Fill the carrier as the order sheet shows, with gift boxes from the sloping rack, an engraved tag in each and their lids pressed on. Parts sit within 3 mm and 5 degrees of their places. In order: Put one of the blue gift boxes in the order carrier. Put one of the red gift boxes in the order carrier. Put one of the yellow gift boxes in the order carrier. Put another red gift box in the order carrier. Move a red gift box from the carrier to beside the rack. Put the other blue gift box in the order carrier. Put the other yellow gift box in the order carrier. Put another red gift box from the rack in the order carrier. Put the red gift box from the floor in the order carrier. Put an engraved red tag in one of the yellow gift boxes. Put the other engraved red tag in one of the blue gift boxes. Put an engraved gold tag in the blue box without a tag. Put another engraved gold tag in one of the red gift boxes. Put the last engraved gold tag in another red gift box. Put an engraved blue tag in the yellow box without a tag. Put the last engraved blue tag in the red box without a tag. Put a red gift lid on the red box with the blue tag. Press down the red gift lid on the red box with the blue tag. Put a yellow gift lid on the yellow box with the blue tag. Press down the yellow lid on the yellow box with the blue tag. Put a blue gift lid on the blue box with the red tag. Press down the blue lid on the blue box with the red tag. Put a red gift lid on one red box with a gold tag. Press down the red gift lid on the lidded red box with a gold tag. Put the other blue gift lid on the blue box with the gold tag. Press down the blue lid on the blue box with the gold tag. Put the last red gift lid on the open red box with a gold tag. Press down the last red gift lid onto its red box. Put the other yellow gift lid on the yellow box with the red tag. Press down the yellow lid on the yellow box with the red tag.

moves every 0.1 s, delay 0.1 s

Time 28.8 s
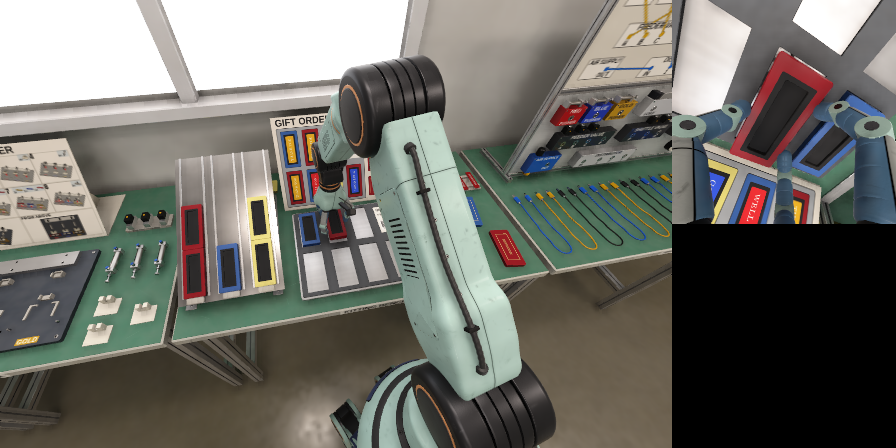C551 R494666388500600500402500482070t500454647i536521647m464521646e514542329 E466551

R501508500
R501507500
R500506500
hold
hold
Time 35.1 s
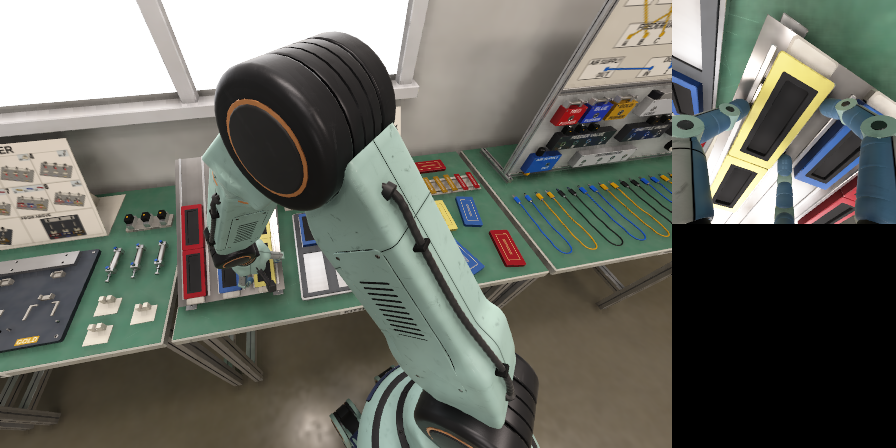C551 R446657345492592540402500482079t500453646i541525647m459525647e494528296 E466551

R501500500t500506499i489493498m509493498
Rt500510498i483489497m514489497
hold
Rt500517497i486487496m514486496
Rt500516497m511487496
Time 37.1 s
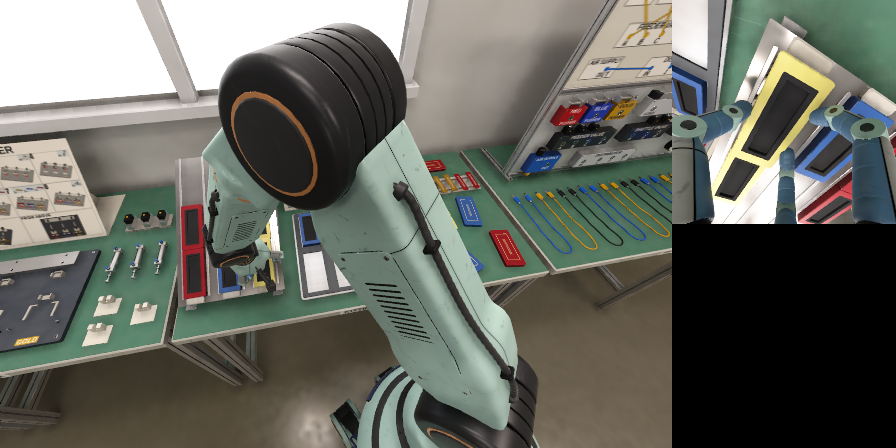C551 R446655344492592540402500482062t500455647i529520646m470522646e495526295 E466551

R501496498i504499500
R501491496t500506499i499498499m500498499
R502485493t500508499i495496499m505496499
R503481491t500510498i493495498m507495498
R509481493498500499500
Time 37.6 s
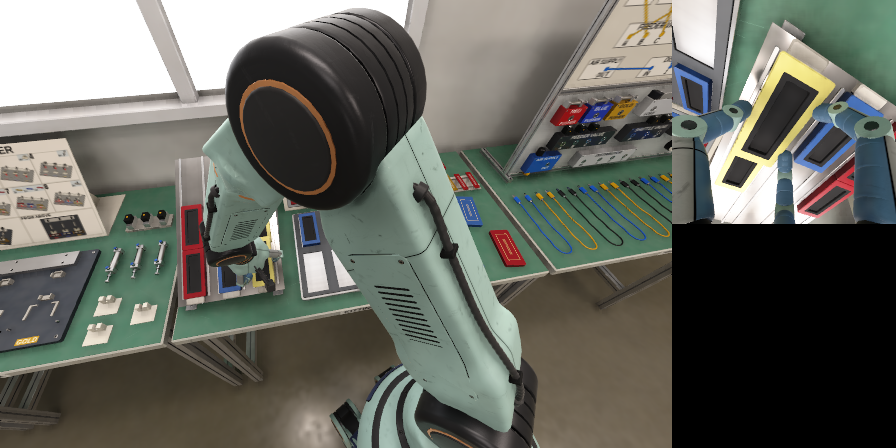C551 R447650341492591540402500482067t500455647i534521646m465522646e497524293 E466551

R517484498496500499500t500508499i497496499m503495499
R528492505493500499500t500505499i501496500m499496500
R537498511491500498500t500504500i503497501m497497501
R540501514490500498500t500503500i504497501m496498501
R541501515489500498500i503498500m496499500
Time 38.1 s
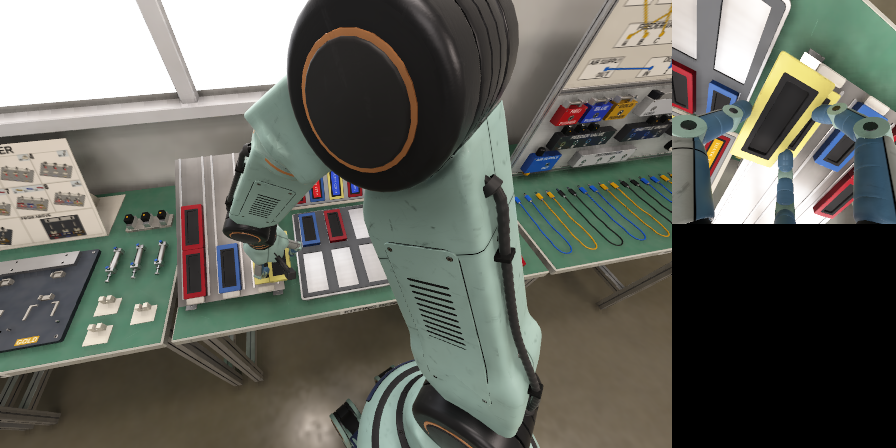C551 R461645343494596529402500482067t500455647i533521646m466521646e508518291 E466551

R541503517489500497500m498499500
R539504520490500497500t500506499i499497499m501497499
R536505523492500498500t500508499i495496499m505495499
R534506526495500499500t500509499i494495499m507494499
R532508529497500499500t500510498i494494499m507494499
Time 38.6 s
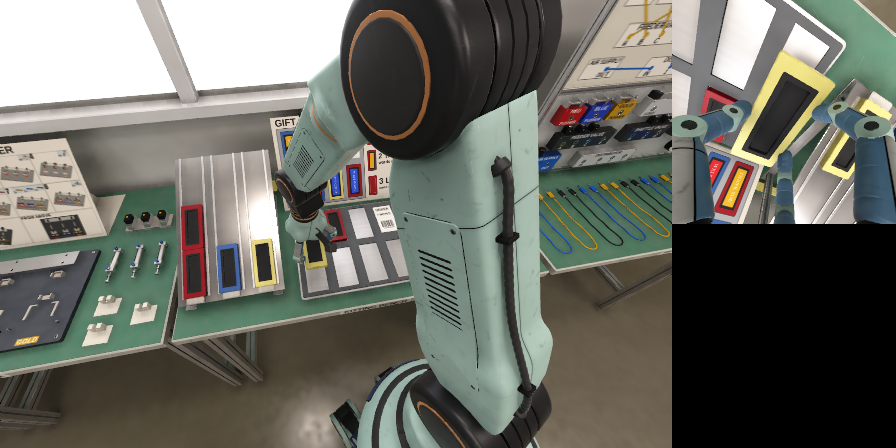C551 R482647353497599512402499482067t500456647i534521646m465522646e515518298 E466551

R530509532497500498500t500509498i496495499m504495499
R529510533497500498500t500507499i500496500m500497500
R528510534497500499500t500505499i502496500m497498500
R528509533498500499500i502497500m497498500
R529508532498500499500t500504500i502498500m497498500
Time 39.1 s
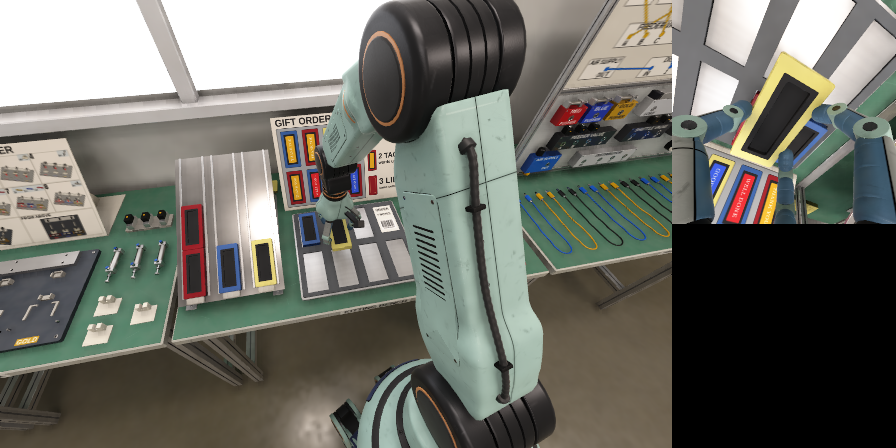C551 R499652371499600505402500482066t500455647i533521646m467522646e519524311 E466551

R529508531497500499500t500504500i501499500m499498500
R527509531497500499500t500505500i500498500m500498500
R521511527498500499500t500506499i498497499m502497499
R516513521
R511515516i499497500m501497500
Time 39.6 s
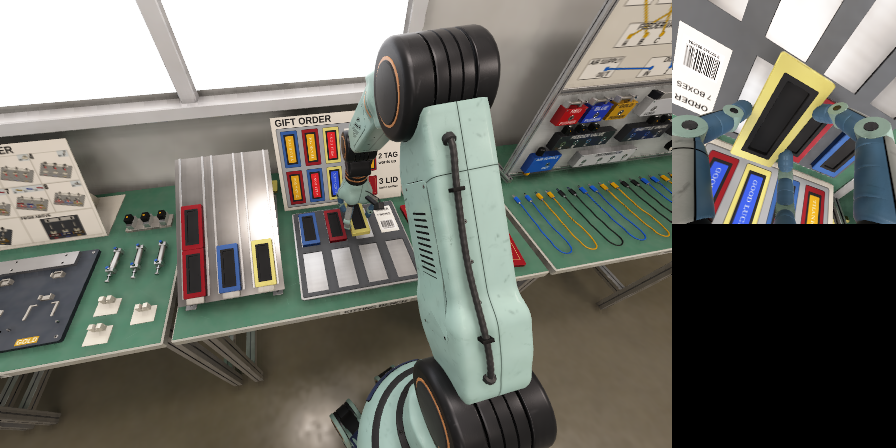C551 R512656385500600500402500482067t500455647i533521646m466522646e523533324 E466551

R508516513t500505499m500497500
R505514509500500500500i500498500
R503510505
R501505502t500504500i501497500m500497500
hold
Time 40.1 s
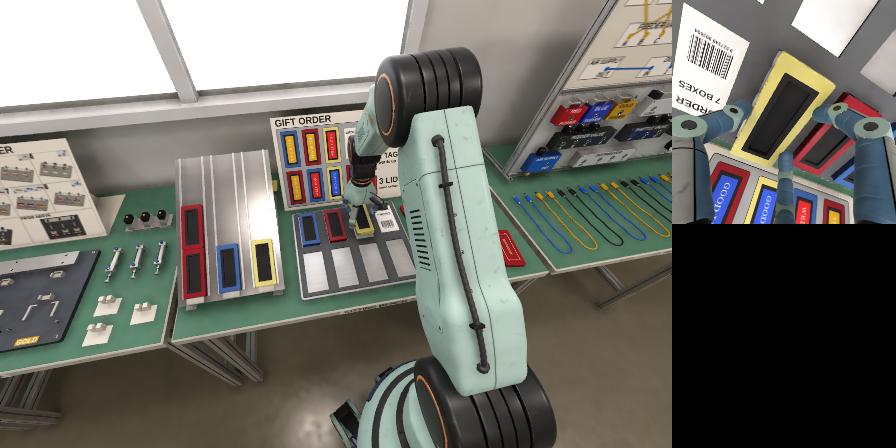C551 R516664392500600499402500482067t500456647i533522646m466522646e525540331 E466551

hold
R501503501t500505499i499497500
R501507501
R500509501500499500500
R500508501i500498500
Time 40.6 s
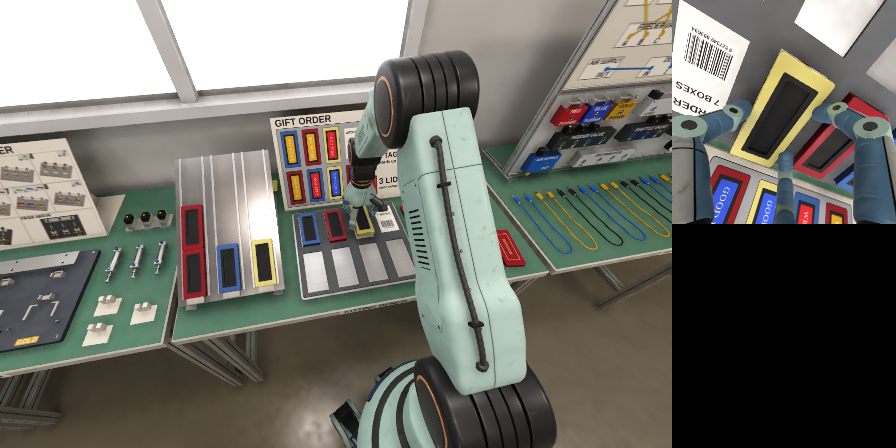C551 R516666392500600500402500482067t500455647i533521647m466522646e525541332 E466551

R500507501
R500506500
Rm500498500
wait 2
Rt500502500i500499500m500499500
Rt500499500i500500501m500499500
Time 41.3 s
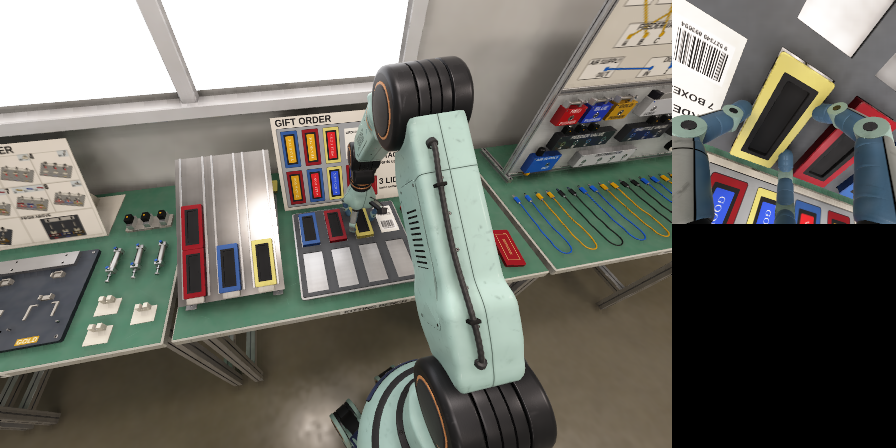C551 R516669392500600500402500481067t500455647i533521647m466522646e524543333 E466551

Rt500498500i502501500m498501500
R500501500t500496500i504502500m496502500
Rt500490500i513507500m488506500
Rt500488500i518509500m484507500
Rt500494500i518508499m484507500
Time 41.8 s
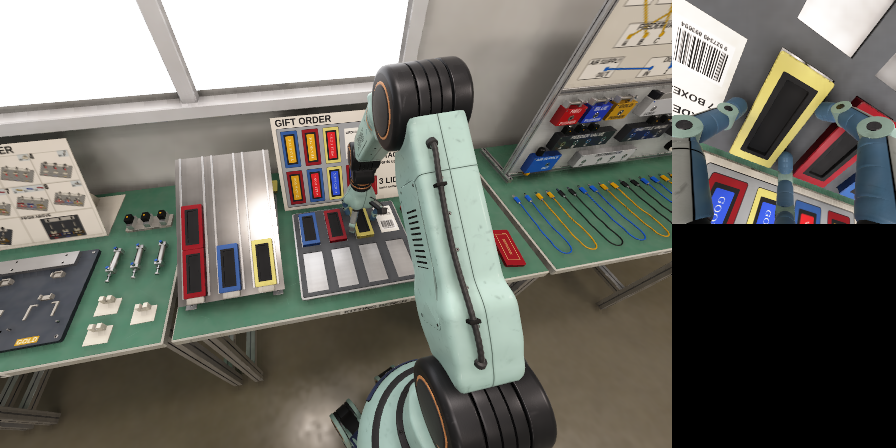C551 R516669392500600500402500481081t500447647i539525647m460525646e524543333 E466551

Ri514506499m488505500
Ri506502499m492503499
Ri497498501
Ri494497501m499500500
Rt500502500i497498501m503499501
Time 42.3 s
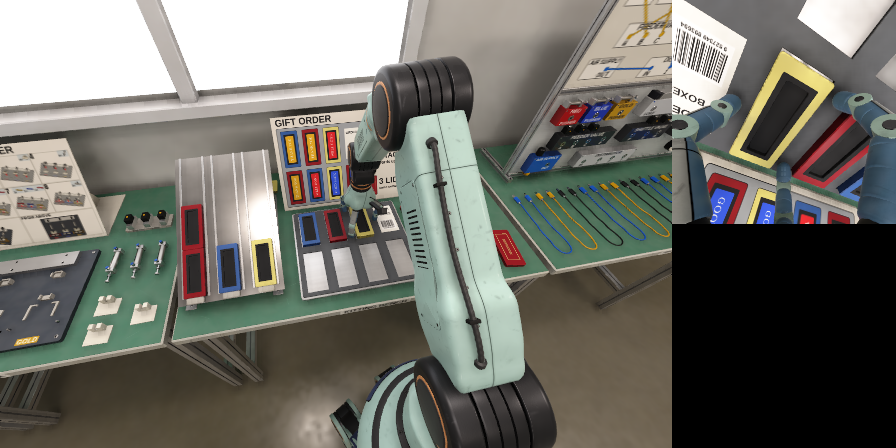C551 R516669392500600500402500481104t500444647i553530646m445531646e524543333 E466551

Rt500507499i491495500m512494501
Rt500512499i485491500m518490500
Rt500513499i482490499m520489499
R500498500t500494500i504502500m498502500
R500494500t500489500i510506500m490506500
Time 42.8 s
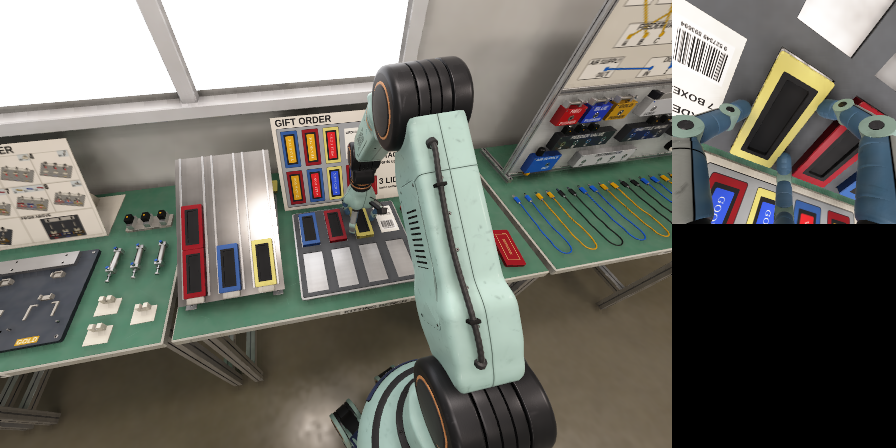C551 R516669392500600500402500481073t500454646i538522646m462522646e524543333 E466551

R499487500t500489500i514507500m487507500
R499479500t500496500i505503500m495502500
R496475497m499500500
R491476491501500500500t500501500i498499500
R484480483502500500500
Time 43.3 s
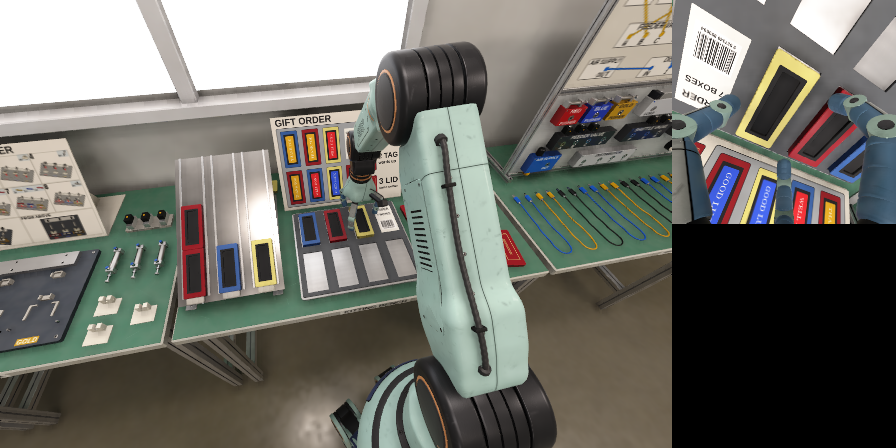C551 R515660391500600500402500481098t500443646i550529647m451528647e524538329 E466551

R476484474503500500500
R471487469503500501500
R469488468503500501500
R468489468503500501500
R468490467503500501500
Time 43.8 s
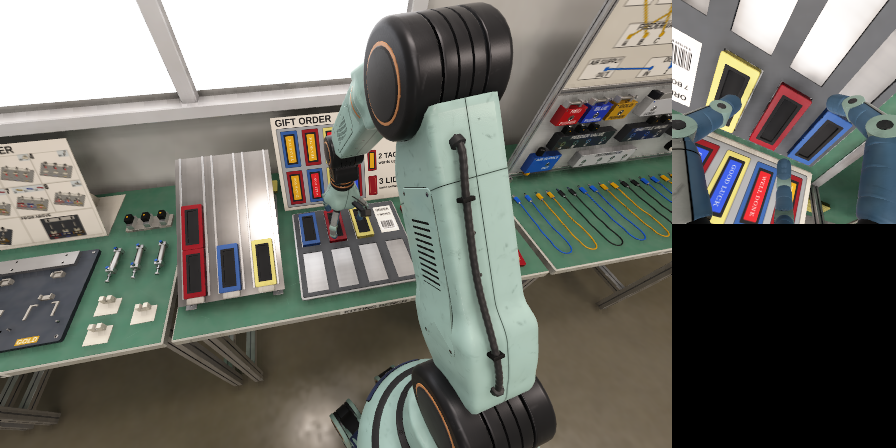C551 R502652378499600506402500481096t500444646i549528647m451528647e520527316 E466551

R467491467503500501500
R467490467503500501500
R467490467503501501500
R466491467503500501500
R464492470503500501500
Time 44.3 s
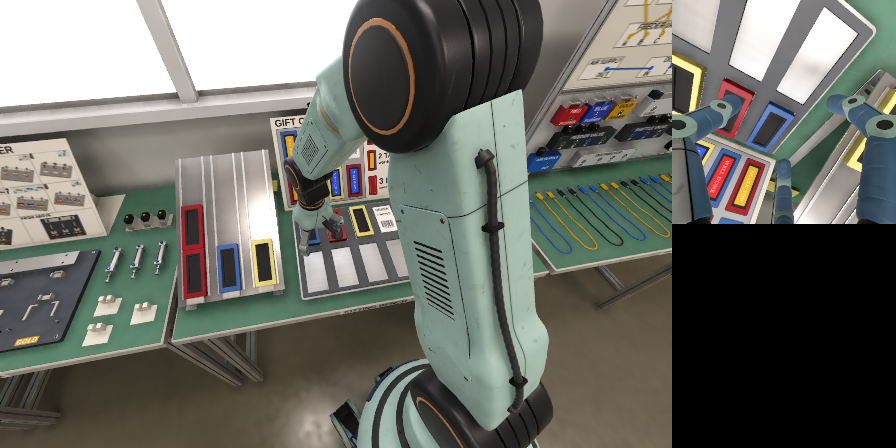C551 R482646358498599513402500482096t500444646i549528647m451528647e515520302 E466551

R462492472503500501500
R460494475504500501500
R458495479504500501500
R455497482504500502500
R455500484504500502500
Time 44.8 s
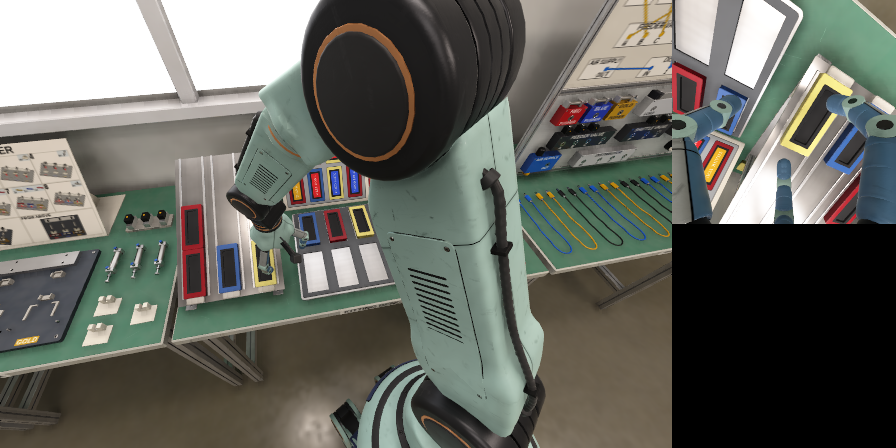C551 R460642345497598521402501482096t500444646i549528647m451528647e509518294 E466551

R456501486504500501500
R456500488505500501500
R455500488505499502500
R455501487504499502500
R455501487504500501500
